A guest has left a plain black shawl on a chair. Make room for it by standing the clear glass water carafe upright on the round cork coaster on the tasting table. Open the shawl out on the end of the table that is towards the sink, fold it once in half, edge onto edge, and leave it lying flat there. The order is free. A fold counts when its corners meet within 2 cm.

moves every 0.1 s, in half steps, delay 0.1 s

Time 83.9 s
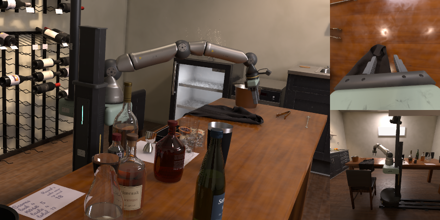C513 R634602786527596503468512406050e528541785

R469460456494490517500
R477472470494492513500
R488486486497496508500
R496498495
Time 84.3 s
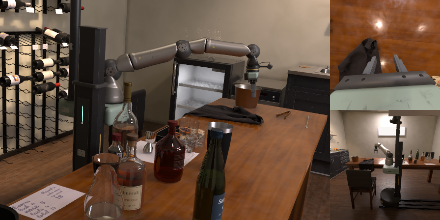C513 R628593778515599500474504403050e529541779

R498500501
hold
hold
R483508518501502502495
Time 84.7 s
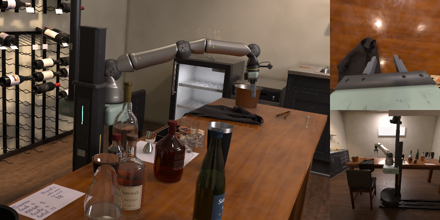C513 R628593778515599500474504403050e529541779

R466518538501506504500e469446547
R448524558500510504500
R436530567500512504500
R430532572500512504500
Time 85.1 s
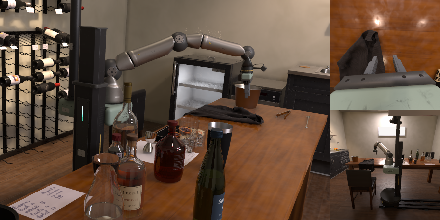C513 R619598788512599500469504405045e524531787

R428532572500514504500
R429534574500514506500
R427534577502512506500
R427534577502512506500
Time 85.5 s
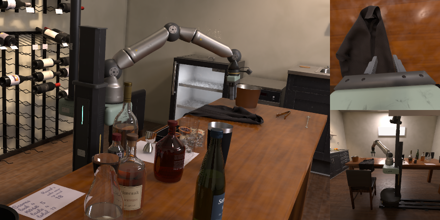C513 R604605804509600499459503409045e513521800

R427534577500514506500
R429534574500514506500
R429534574500512506500
R429532574500512506500
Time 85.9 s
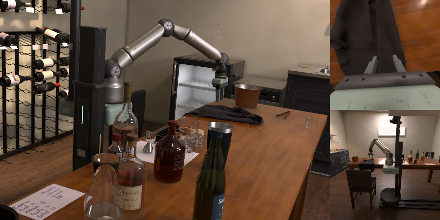C513 R588613821505600499450502413045e505516810

R431534575502512506500
R433536570501512504500
R440540561500512504500
R461548542500508504500
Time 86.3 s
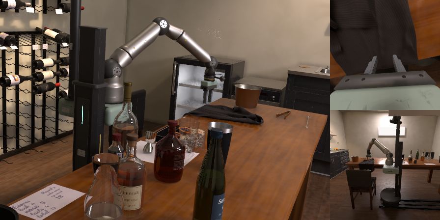C513 R573621837501600500442501418045e497515819

R480556521
R492554507
R497546503
R502526499
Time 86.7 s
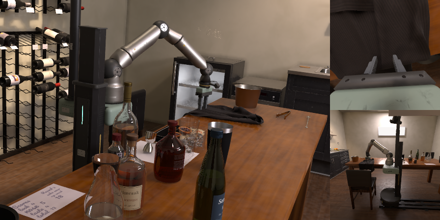C513 R569631841499600500440499420045e498520824

R500508500
R500500500
R500500500500500500460
R500500500500500500460
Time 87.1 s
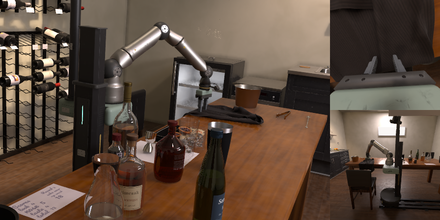C513 R569634841500600500440500420044e499521824

R500500500500500500470
hold
hold
hold
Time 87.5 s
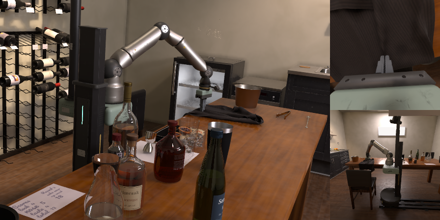C513 R569634841500600500440500420002e499521824

R500496500
R500476500
R500456500
R500450500
R500454500
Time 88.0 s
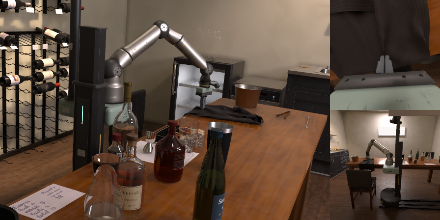C513 R569629841500600500440500420002e497519823

R500474500
R500492500
R500500500
hold
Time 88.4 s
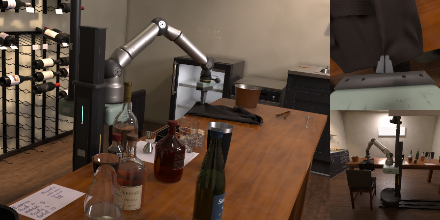C513 R569623841500600500440500420002e495516822

hold
hold
hold
hold
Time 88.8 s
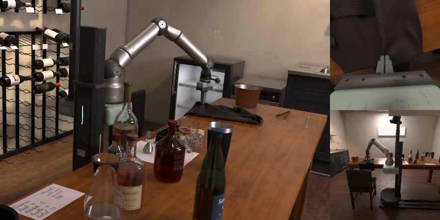C513 R569623841500600500440500420002e495516822

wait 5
R488484486502496499500
R473464470502492499500
R458446454500490500500e458444472
R450442445500486500500
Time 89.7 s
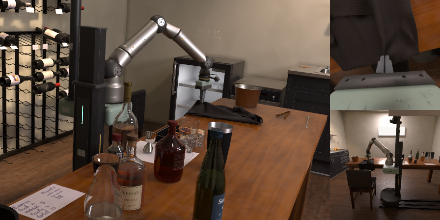C513 R566619838500600501443501418002e492511819

R446444431500484500500
R448454420498482501500
R451472410498480501500
R455486404498480501500
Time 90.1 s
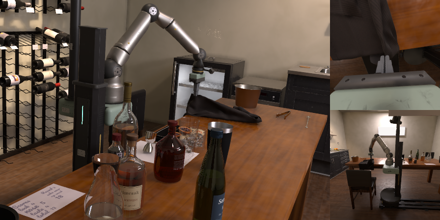C513 R554608824501600501453501412002e481497809

R460498400499480503500
R465510398501480502500
R474524398500482500500
R481534400498484501500
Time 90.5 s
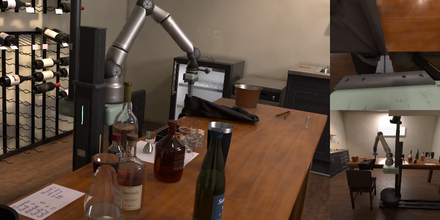C513 R545607802500600501467501406002e477489796

R487544404498486501500
R492550406500486500500
R496552411500486500500
R500554416499488498500
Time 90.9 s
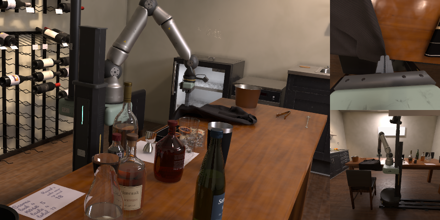C513 R542616780500600501478501402002e482490789

R503554428499490498500
R506552435500492500500
R509544449500494500500
R507534463500496500538
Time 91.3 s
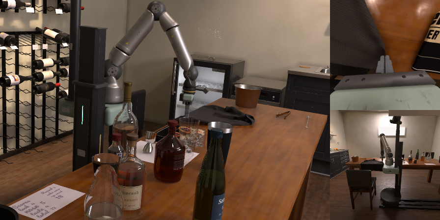C513 R542628764500600501486501401002e493495781

R503518480
hold
hold
R500496500
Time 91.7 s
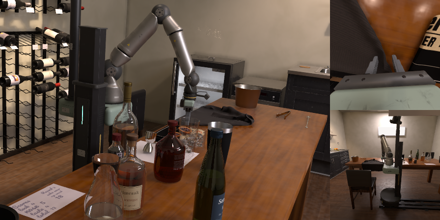C513 R543633758500600501488501401040e498498778

R500478500
R500456500
R501438502
R504428500
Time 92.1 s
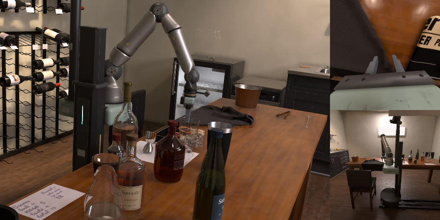C513 R543628758500600501488501401040e494496778

R514424497
R525426492498502501500
R542428487
R556430484500504500500
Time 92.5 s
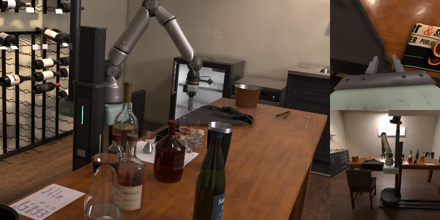C513 R545614758500600501488501401040e485490779

R563432481
R565434480500504500500
R562438482500504500500
R555446482
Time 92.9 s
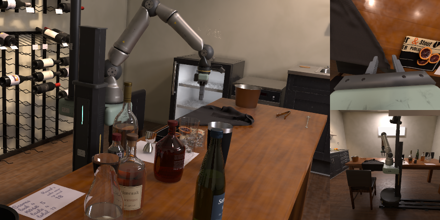C513 R559596754500600500485500401040e486490778

R542458487500502500500
R531472492
R516484496
R506496498
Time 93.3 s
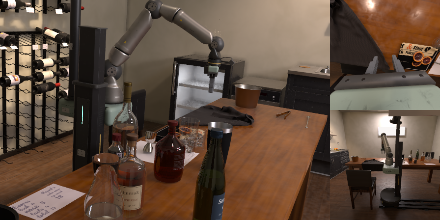C513 R569586751500600500483500401040e490493778

R500500500
hold
hold
hold
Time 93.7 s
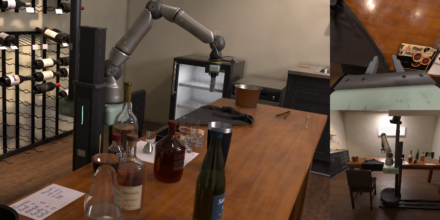C513 R569586750500600500483500401040e490493777

R501500502
B500500499
R501500504 B500500498
R502500506 B500500497
R500500506500498500500 B500500496
R499500509 B500500496
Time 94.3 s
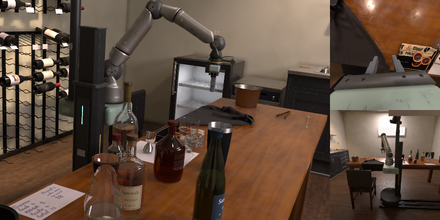C513 R570586750500600500482500402040e490493777

R500500511500498500500 B500500495
R501500513500498500500 B500500493
R501500513500496500500 B500500492
R502500514500496500500 B500500492
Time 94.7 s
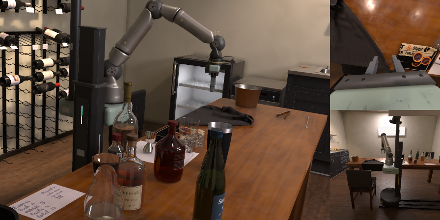C513 R569586750500600500482500402040e490493777

R502500516500496500500 B500500491
R501500519500496500500 B500500490
R500500522500496500500 B500500489
R501500523500496500500 B501500488
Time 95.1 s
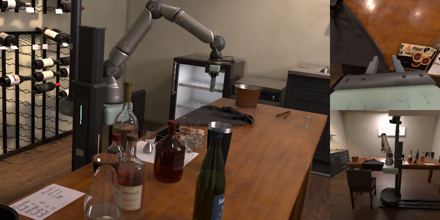C513 R569586750500600500483500401040e490493777

R503500523500496500500 B501500487
R502500525500494500500 B500501487
R502500525500494500500 B500500486
R500500528500494500500 B500499485
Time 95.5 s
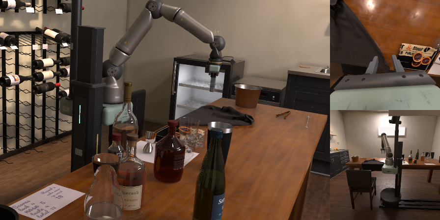C513 R569586751500600500483500401040e490492777

R503502529500494500500 B500501484
R499498530500494500500 B500501484
R502500532500494500500 B500499483
R504502531500492500500 B500500482
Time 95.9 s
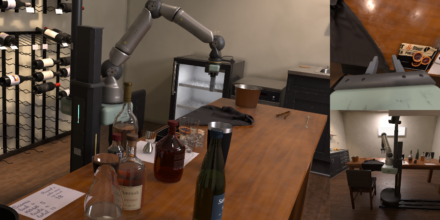C513 R569586751500600500482500402040e490492776

R501500534500492500500 B500501481
R500500537500492500500 B501500481
R503502535500492500500 B501500480
R501498539500492500500 B500500480
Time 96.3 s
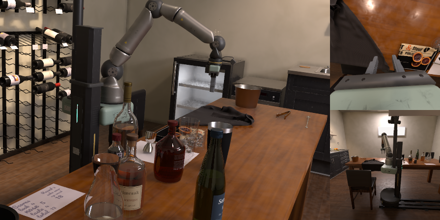C513 R570586750500600500483500402040e490492775

R501498539500492500500 B500500479
R502500538502492499500 B500500479
R502500542502492499500 B500500478
R503500540500490500500 B500500478
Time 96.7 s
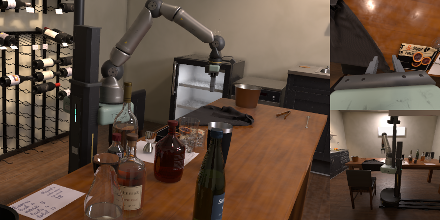C513 R569586750500600501482501402040e490491774

R502500542500490500500 B501500477
R502500542500492500500 B501500477
R502500542500492500500 B500500477
R503500544500490500500 B500500477
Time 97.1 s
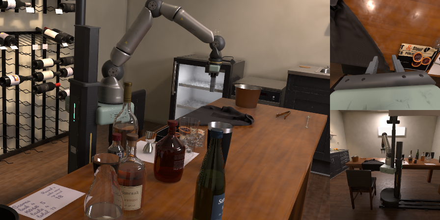C513 R569586750500600500482500402040e490491773

R503500544500490500500 B500500476
R503502544500490500500 B501500475
R500500543500490500500 B501500475
R503500544500490500500 B500501476
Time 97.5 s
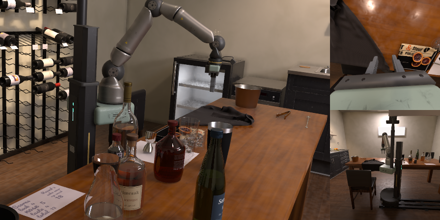C513 R569586750500600500482500402040e490490772

R502498547500490500500 B500500476
R504500546500490500500 B500500475
R505502543501490502500 B500501475
R499498546500490500500 B501500475
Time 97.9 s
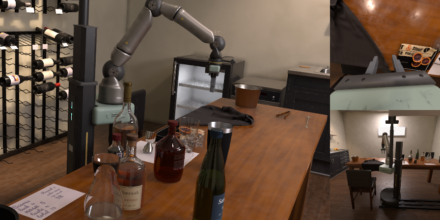C513 R569586750500600500483500402040e489490771

R504500546500490500500 B501500475
R504500546500490500500 B500500475
R503500544500490500500 B500500476
R503500544500492500500 B500500476
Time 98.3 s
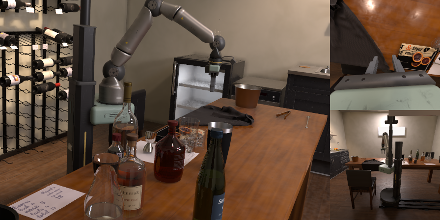C513 R569586750500600500483500402040e490490770

R502498547500492500500 B500500476
R502500542500490500500 B500500476
R502502542500490500500 B501500476
R503500544500490500500 B501501476
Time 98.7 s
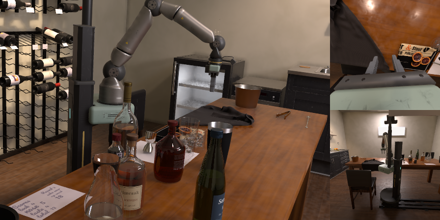C513 R569586750500600500482500402040e489489768

R503500544500490500500 B500501476
R500500543500492500500 B500500477
R503502540501492502500 B500500477
R501500540500490500500 B500500478
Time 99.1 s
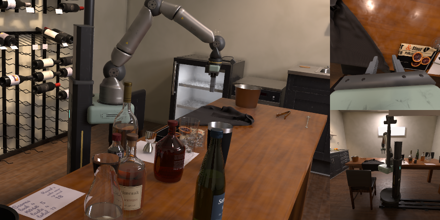C513 R569586750500600500482500402040e489489767

R503500540500490500500 B500500478
R503500540502492499500 B500500479
R502500538502492499500 B501500479
R502500536500492500500 B501500480
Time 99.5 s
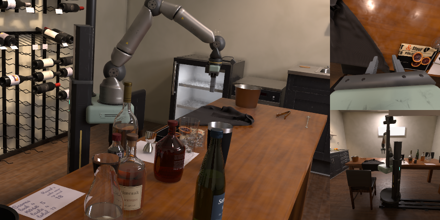C513 R569586750500600501482501402040e489489766

R503500535500492500500 B500501480
R502498536500492500500 B500501481
R501498534500494500500 B500500481
R503500533500494500500 B500500482
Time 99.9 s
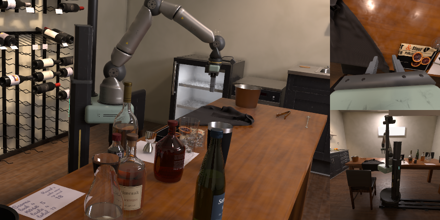C513 R569586750500600500482500402040e489488765

R501500530500492500500 B500500483
R503500529500492500500 B500500484
R503500529500494500500 B500500484
R502500527500494500500 B500500485
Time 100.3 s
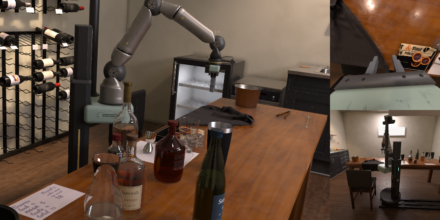C513 R569586749500600500482500402040e489488764

R502500527500494500500 B500500486
R502500525500496500500 B500500486
R501500523500496500500 B500500487
R502500521500496500500 B500500488
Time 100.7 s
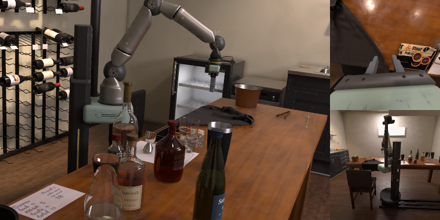C513 R569586749500600500482500402040e489488763

R501500519500496500500 B500500489
R501500519500496500500 B500500490
R501500519500496500500 B500500491
R502500516500496500500 B500501492
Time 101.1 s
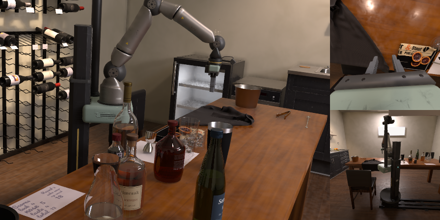C513 R569586749500600500482500402040e489488763

R503500512 B501501492
R500500511500498500500 B501500493
R501502508 B500500494
R499500509500498500500 B499500496
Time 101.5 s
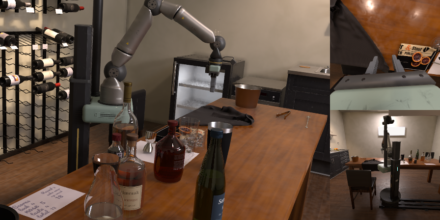C513 R569586749500600500481500402040e489488763

R501500508 B500500497
R500500504500498500500 B501500497
R501500502
R499500503
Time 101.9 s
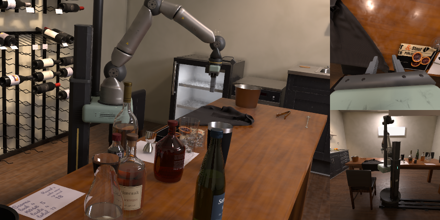C513 R569586749500600500482500402040e489488762

R501500502
hold
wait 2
R500504500
R500518500e500518500
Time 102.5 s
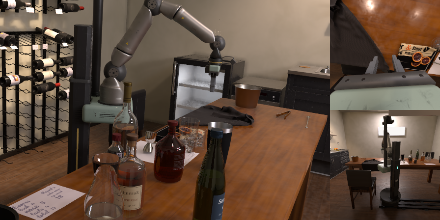C513 R569586750500600500482500402040e489488762

R500534500e500536500
R500546500e500544500
R500552500e504544500
R500550500e504542500
